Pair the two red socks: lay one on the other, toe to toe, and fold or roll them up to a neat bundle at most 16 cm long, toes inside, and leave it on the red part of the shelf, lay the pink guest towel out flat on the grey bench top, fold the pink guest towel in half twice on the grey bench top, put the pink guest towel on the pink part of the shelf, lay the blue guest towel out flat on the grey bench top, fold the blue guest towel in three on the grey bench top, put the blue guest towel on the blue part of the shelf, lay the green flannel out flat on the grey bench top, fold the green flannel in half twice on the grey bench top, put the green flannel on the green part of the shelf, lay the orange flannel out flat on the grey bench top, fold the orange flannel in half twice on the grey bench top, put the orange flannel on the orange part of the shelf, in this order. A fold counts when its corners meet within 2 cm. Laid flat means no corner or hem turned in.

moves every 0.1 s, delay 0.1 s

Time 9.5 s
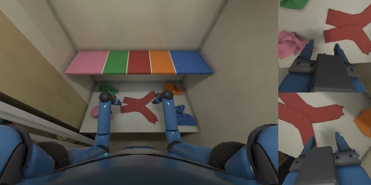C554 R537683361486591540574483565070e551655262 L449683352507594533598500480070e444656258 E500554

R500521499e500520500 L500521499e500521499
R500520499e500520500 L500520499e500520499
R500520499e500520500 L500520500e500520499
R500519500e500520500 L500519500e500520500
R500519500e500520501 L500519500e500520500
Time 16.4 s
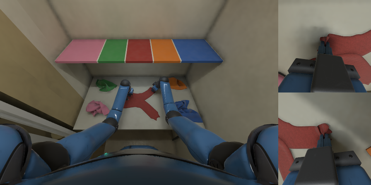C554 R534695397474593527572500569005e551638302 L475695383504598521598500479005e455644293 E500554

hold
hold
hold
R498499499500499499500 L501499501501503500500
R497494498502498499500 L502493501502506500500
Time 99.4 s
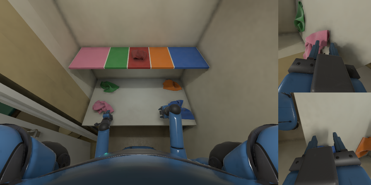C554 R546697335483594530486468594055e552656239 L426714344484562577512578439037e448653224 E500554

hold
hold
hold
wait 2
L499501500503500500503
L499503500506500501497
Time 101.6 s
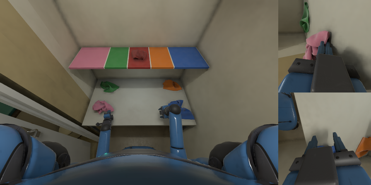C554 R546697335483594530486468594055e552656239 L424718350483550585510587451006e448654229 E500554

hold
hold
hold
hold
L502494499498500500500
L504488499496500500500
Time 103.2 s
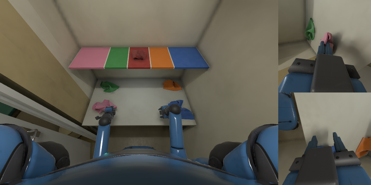C554 R546697335483594530486468594055e552656239 L439691349495564577504577436006e445653224 E500554

L519479502497505500500
L519481501498505499500
L516484501498504499500
L512488502498503500500
L506494502
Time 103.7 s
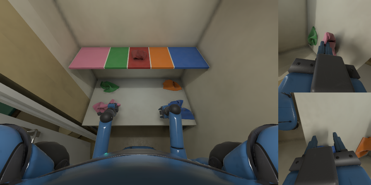C554 R546697335483594530486468594055e552656239 L448682350501567574500574433006e443654228 E500554

L502498501
hold
hold
hold
hold
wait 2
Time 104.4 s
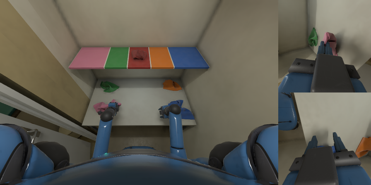C554 R546697335483594530486468594055e552656239 L449682350501567574499574433006e443654228 E500554

L504494500501502500500
L508487501502504500500
L512480501502506500500
L516475501503508499500
L518472502503510499500
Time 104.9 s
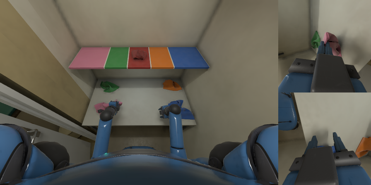C554 R546697335483594530486468594055e552656239 L454674351508565576494576436006e443654229 E500554

L519470502503511499500
L518468502504511499500
L517468502504510499500
L517468503504510499500
L518468504504511499500
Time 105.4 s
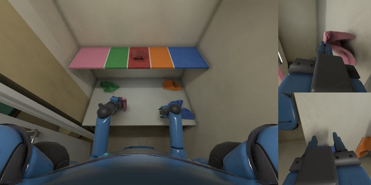C554 R546697335483594530486468594055e552656239 L464657352524559577483581443006e443655234 E500554

L518468503505510499500
L517468503506509497500
L516469502506509496500
L515469502506509496500
L515467503507509496500
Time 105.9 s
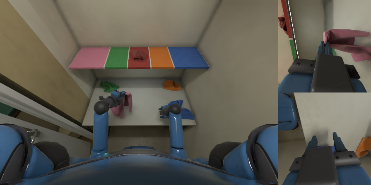C554 R546697335483594530486468594055e552656239 L473639353540550577478587455006e444656243 E500554

L514466504507509496500
L514466503507509496500
L514467502506509496500
L514469501506508496500
L513471501506507497500
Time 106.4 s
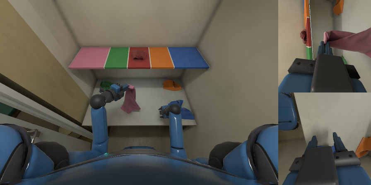C554 R546697335483594530486468594055e552656239 L481621355556537574479593470006e445656254 E500554

L510477501505506498500
L507483500503505498500
L504492500
L501497500501501499500
hold
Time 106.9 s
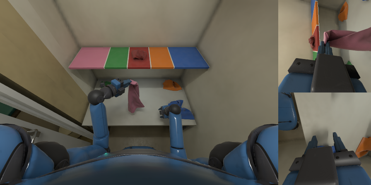C554 R546697335483594530486468594055e552656239 L484614355562531572480595476006e445655260 E500554

hold
hold
hold
hold
hold
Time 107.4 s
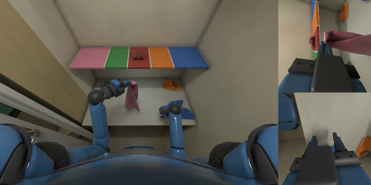C554 R546697335483594530486468594055e552656239 L484614355562531572480595476006e445655260 E500554

hold
hold
hold
hold
hold
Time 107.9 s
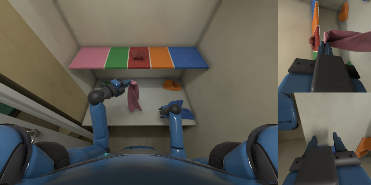C554 R546697335483594530486468594055e552656239 L484614355562531572480595476006e445655260 E500554

hold
hold
hold
hold
hold
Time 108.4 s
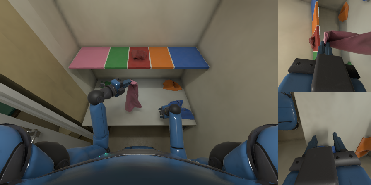C554 R546697335483594530486468594055e552656239 L484614355562531572480595476006e445655260 E500554

hold
hold
hold
hold
hold
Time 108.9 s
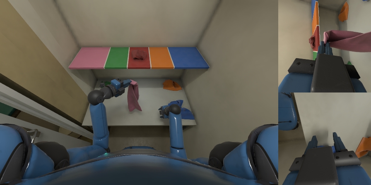C554 R546697335483594530486468594055e552656239 L484614355562531572480595476006e445655260 E500554

hold
hold
hold
hold
hold
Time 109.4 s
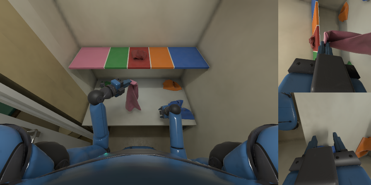C554 R546697335483594530486468594055e552656239 L484614355562531572480595476006e445655260 E500554

hold
hold
hold
hold
hold
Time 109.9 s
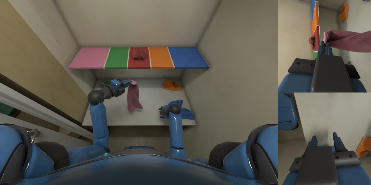C554 R546697335483594530486468594055e552656239 L484614355562531572480595476006e445655260 E500554

hold
hold
hold
hold
hold
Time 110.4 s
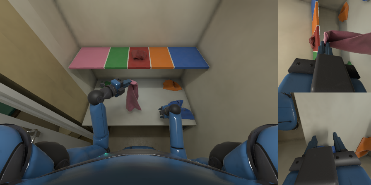C554 R546697335483594530486468594055e552656239 L484614355562531572480595476006e445655260 E500554

hold
hold
hold
hold
hold
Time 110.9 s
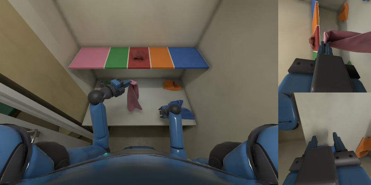C554 R546697335483594530486468594055e552656239 L484614355562531572480595476006e445655260 E500554

hold
hold
hold
hold
hold
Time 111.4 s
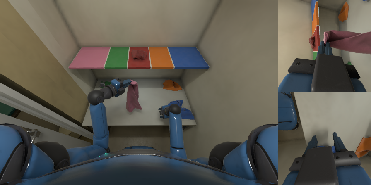C554 R546697335483594530486468594055e552656239 L484614355562531572480595476006e445655260 E500554

hold
hold
hold
hold
hold
